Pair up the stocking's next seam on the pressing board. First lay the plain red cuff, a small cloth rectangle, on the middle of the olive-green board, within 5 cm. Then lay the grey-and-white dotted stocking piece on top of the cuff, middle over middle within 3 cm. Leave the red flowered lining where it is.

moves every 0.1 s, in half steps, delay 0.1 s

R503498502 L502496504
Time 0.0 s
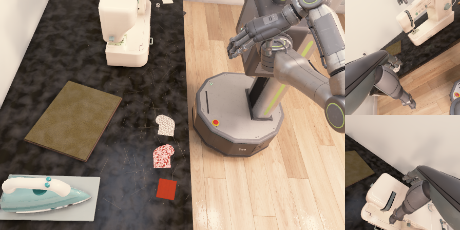C555 R468630484500600500400500500114t518487647i525624648m505625649r485625645l467623622e534634533 L579654430500600500600500500114t518513647i525376648m505376649r485375645l467377622e632635356

R503494502 L502492504e491496498
R503480502e502480497 L502480504e493484500
R503462502e504462498 L501462506e510462503
R504442505e507440498 L501442506e537440511
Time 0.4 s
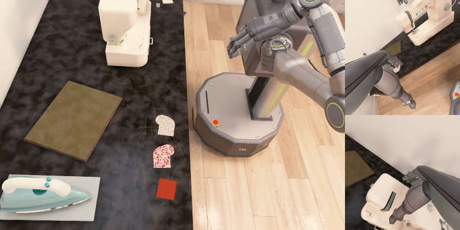C555 R468628484500600500400500500114t518487647i525624648m505625649r485625645l467623622e534632533 L579652430500600500600500500114t518513647i525376648m505376649r485375645l467377622e632633357

R504432505e510426497 L502430507e557424521
R505432504e510428497 L502430507e539428515
R503436502e505436496 L502434507e509438504
R502440501e502438497 L501436506e494442498
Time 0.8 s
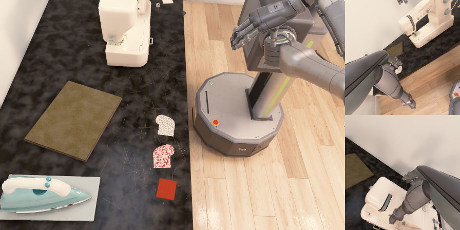C555 R468617485500600500400500500114t518487647i525624648m505625649r485625645l467623622e535621533 L580642430500600500600500500114t518513647i525376648m505376649r485375645l467377622e641622360

R499446502e498446499 L499442504e470450490
R503456502e491462498 L502454504e424468475
R505472504 L502472504
hold
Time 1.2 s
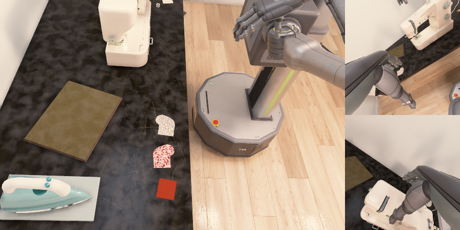C555 R468610484500600500400500500114t518487647i525624648m505625649r485625645l467623622e534614533 L580634430500600500600500500114t518513647i525376648m505376649r485375645l467377622e634616357

hold
hold
hold
hold
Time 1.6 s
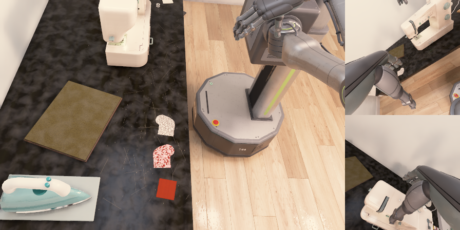C555 R468610484500600500400500500114t518487647i525624648m505625649r485625645l467623622e534614533 L580634430500600500600500500114t518513647i525376648m505376649r485375645l467377622e631616356

hold
hold
Li498500500m500511500r500504501
Li496500500m500541491r500527498l501515506
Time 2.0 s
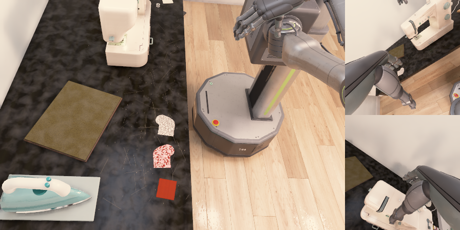C555 R468610484500600500400500500114t518487647i525624648m505625649r485625645l467623622e534614533 L579634430500600500600500500114t518513647i525376648m505378649r485376645l467377622e631616356

Li494500500m501565464r501567476l505551504
Li495500499m502557446r503569446l509573476
Lm502529455r503544439l506558447
Lm501508478r502512459l504524449
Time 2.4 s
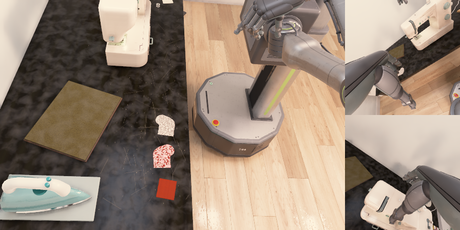C555 R468610484500600500400500500114t518487647i525624648m505625649r485625645l467623622e534614533 L579634430500600500600500500082t518513647i519380649m507447598r488452595l475452601e631616356

Ll500502474
Lm500500495r500499496l500498491
Lm500500495
L495498504r500500499l501500498
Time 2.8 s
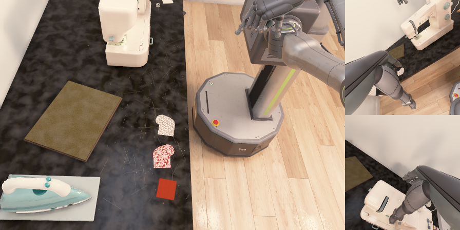C555 R468610484500600500400500500114t518487647i525624648m505625649r485625645l467623622e534614533 L579634430500600500600500500080t518513647i518381649m507448590r488452579l474454572e631616356

L480500497499498502500l501500499
L457504490497494500500e459508494
L436510482497492500500l500500499e446512492
L417516477497488500500e430522490
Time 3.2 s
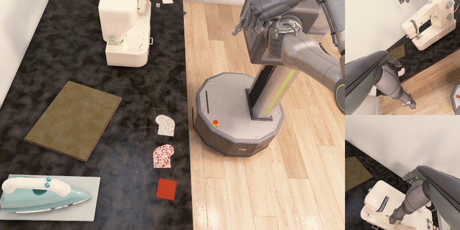C555 R468610484500600500400500500114t518487647i525624648m505625649r485625645l467623622e534614533 L574635428500600499600500502080t518513647i518381649m507448588r488452578l475454572e626617355

R503498502 L405524473499486502500e410532487
L396532471499484502500e401544485
L396538471500484503500e404552487
L405542473500484503500e413554489
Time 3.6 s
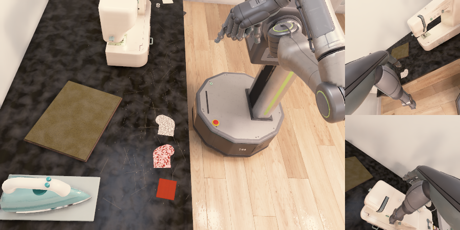C555 R467610484500600500400500500114t518487647i525624648m505625649r485625645l467623622e534614533 L559640423501600500600499509080t518513647i518381649m507448588r488452578l474454571e611622353

L420540477500486503500
L439532481499488502500
L460522490
hold
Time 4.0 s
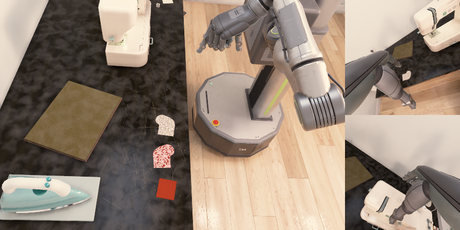C555 R468610484500600500400500500114t518487647i525624648m505625649r485625645l467623622e534614533 L547645419501600500599499516080t518513647i518381649m507448588r488452578l474454571e601629352

hold
L500500503499498502500
hold
hold
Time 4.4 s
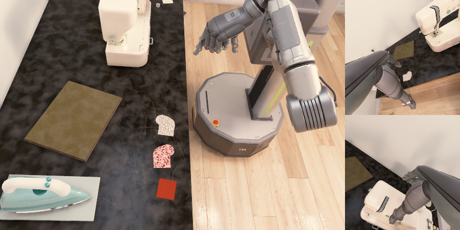C555 R468610484500600500400500500114t518487647i525624648m505625649r485625645l467623622e534614533 L546646419500600500599500517080t518513647i518381649m507448588r488452578l474454571e599631352

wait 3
L502494504
L504494505
hold
hold
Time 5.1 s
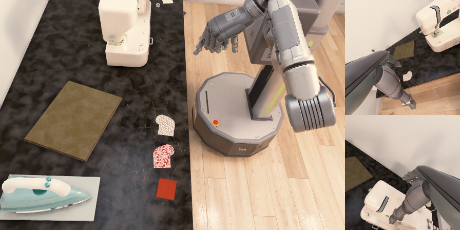C555 R468610484500600500400500500114t518487647i525624648m505625649r485625645l467623622e534614533 L546646419500600500598500517080t518513647i518381649m507448588r488452578l474454571e597631352

hold
L502496504
hold
hold
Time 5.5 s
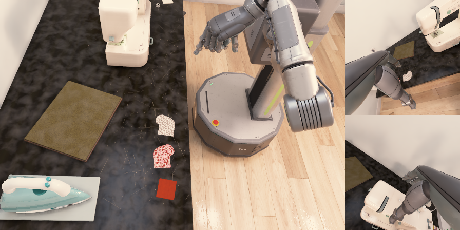C555 R468610484500600500400500500114t518487647i525624648m505625649r485625645l467623622e534614533 L546646419500600500598500517080t518513647i518381649m507448588r488452578l474454571e597631352

hold
hold
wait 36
L489504492500492500500t500493501i500502500
L475510476500482500500t500490501i500505500
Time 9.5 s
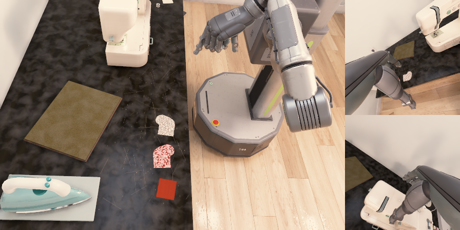C555 R468610484500600500400500500114t518487647i525624648m505625649r485625645l467623622e534614533 L546646419500600500598500518078t518511647i518383650m507448588r488452578l474454571e596632353

L455524453500474500500t500488501i500507500
L438534433499468502500t500489500i500504498
L428544413499464502500t500489500
L425552400499460502500t500489500i500504499
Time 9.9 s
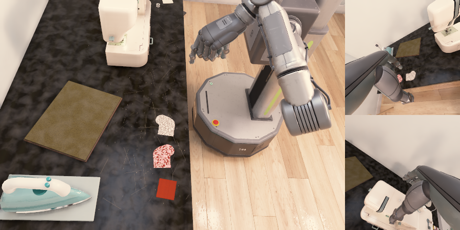C555 R467610484500600500400500500114t518487647i525624648m505625649r485625645l467623622e534614533 L537651410500600501594499533058t518496648i518392649m507448588r488452578l474454571e599635351

L425554390499458502500t500489500i500506500
L426556386498456503500t500489500i500510500
L432558381496454502500t500490500i500510500
L439564376496452502500t500491500i500511500
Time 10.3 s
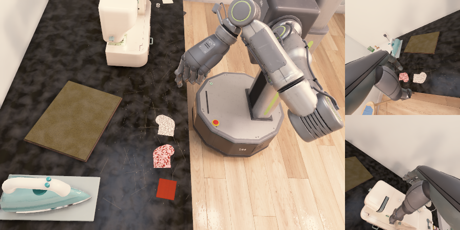C555 R468610484500600500400500500114t518487647i525624648m505625649r485625645l467623622e534614533 L525660393501600501585499553040t518483648i518401649m507448588r488452578l474454571e604638350

L447568375496450502500t500491500i500511500
L454570372496450502500t500493500i500511500
L459572369496450502500t500492499i500510499m500500499r500500499l501500499
L464574365496450502500t500502500i500501500m501500500r500499500l501500500
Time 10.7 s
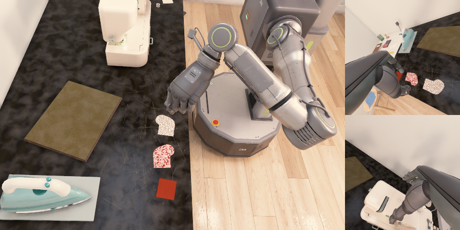C555 R468610484500600500400500500114t518487647i525624648m505625649r485625645l467623622e534614533 L517671373501600501568499573024t518473648i519415649m507448588r488452578l475454571e603646348

L472576365496452502500t499500500i499501500r500500501
L480576367496452502500t501490498i501511498m500500499r500500499l500499499
L488576368496454502500t500499500i500501500m499500500r500500501l500499500
L492576371496456502500
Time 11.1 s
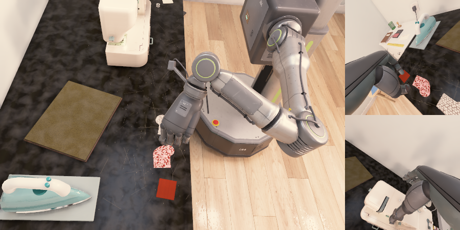C555 R467610484500600500400500500114t518487647i525624648m505625649r485625645l467623622e534614533 L513683352500600501547499588015t518468647i519421648m507449587r488452578l475453570e602656348

L496572376497458500500i499494501r500500501l500500501
L499566386497460500500
L502552408497464500500
L504540432497468500500
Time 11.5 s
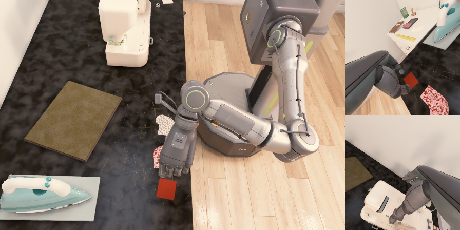C555 R467610484500600500400500500114t518487647i525624648m505625649r485625645l467623622e534614533 L512694333500600501527499596023t518473648i518416649m507448588r488452579l474453571e601665348

L505522461
L505510481497488500500
hold
hold
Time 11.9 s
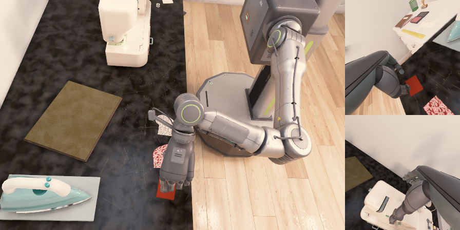C555 R467610484500600500400500500114t518487647i525624648m505625649r485625645l467623622e534614533 L512697328500600500518500598023t518473648i518416649m507448588r488452579l474453571e599669348

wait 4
L503496500
hold
hold
hold
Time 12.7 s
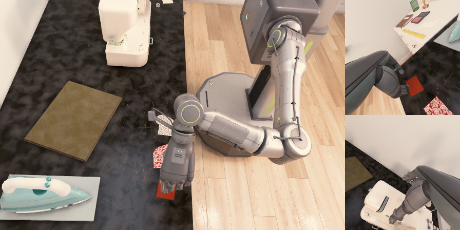C555 R467610484500600500400500500114t518487647i525624648m505625649r485625645l467623622e534614533 L512697328500600499518501598023t518473648i518416649m507448588r488452579l474453571e599669348

hold
L502512501
L503528500
L502548501
L502560501
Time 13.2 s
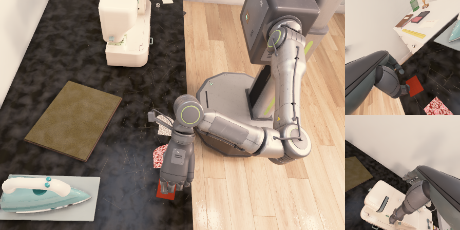C555 R468610484500600500400500500114t518487647i525624648m505625649r485625645l467623622e534614533 L512699328500600499518501598023t518473648i518416649m507448588r488452579l474453571e600671348

L502564504
L502564504
L502556504
L503548502
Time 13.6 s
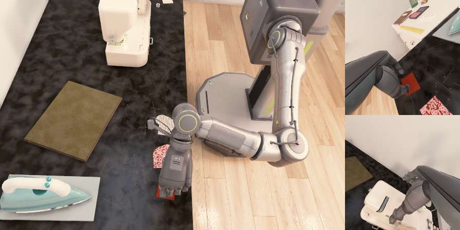C555 R467610484500600500400500500114t518487647i525624648m505625649r485625645l467623622e534614533 L512710328500600499518500598023t518473648i518416649m507448588r488452579l474453571e601677349

L503536502
L503524502
L503512502
hold
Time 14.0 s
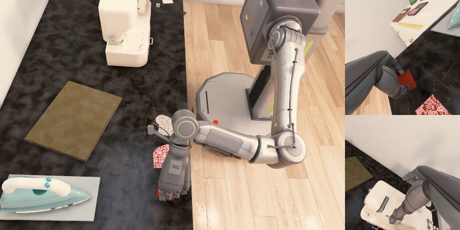C555 R468610484500600500400500500114t518487647i525624648m505625649r485625645l467623622e534614533 L512715328500600499518501598023t518473648i518415649m507448588r488452579l474453571e601680349

hold
Lt500499500i499501500
Lt500495500i499505500
L504506501i500505500
L504506501i500505500
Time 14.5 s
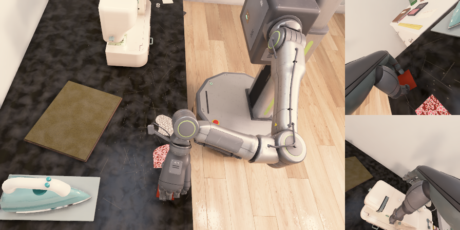C555 R468610485500600500400500500114t518487647i525624648m505625649r485625645l467623622e534614533 L512715328500600499518501598022t517472648i518416650m507449588r488452579l474453571e601680349

L504506501t500495500i500507500
Lt500495500
L503504502i500507499
Lt501495500i501509499
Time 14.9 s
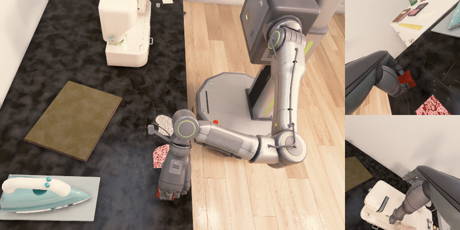C555 R468610484500600500400500500114t518487647i525624648m505625649r485625645l467623622e534614533 L512715328500600499518501598015t517467648i518420650m507449588r488452579l474453571e601680349

hold
Lt500496500i500505500
Lt500495500i500505500
Lt500494500i500505500
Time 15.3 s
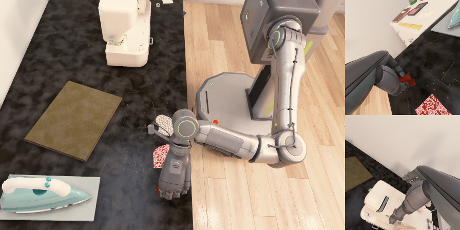C555 R468610484500600500400500500114t518487647i525624648m505625649r485625645l467623622e534614533 L512715328500600500518500598009t518465649i518428649m507449588r488452579l474453571e601680349

Lt500493500i500505500
Lt501492499i501505500
Lt501491499i501505500
Lt501491499i501505500
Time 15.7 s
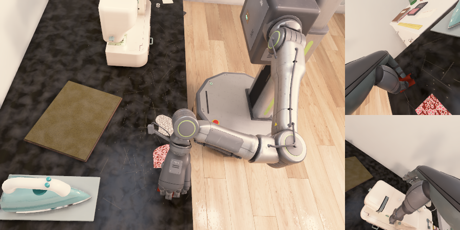C555 R468610484500600500400500500114t518487647i525624648m505625649r485625645l467623622e534614533 L512715328500600500518500598001t518460649i519434650m507448588r488452579l474453571e601680349

Li500505500
Lt500493499i500505499
Lt500493499i501505499
Lt500493499i501504499
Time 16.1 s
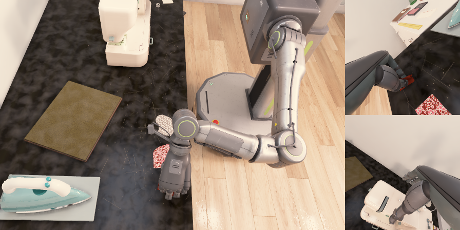C555 R468610484500600500400500500114t518487647i525624648m505625649r485625645l467623622e534614533 L512714328500600500518500598000t518456649i520439649m507448588r488452579l474453571e601680349

Lt500492499
Lt500491499
Lt500491497i500506498r500500499l501500499
Lt501483494i502514495m501500497r500500497l501500497
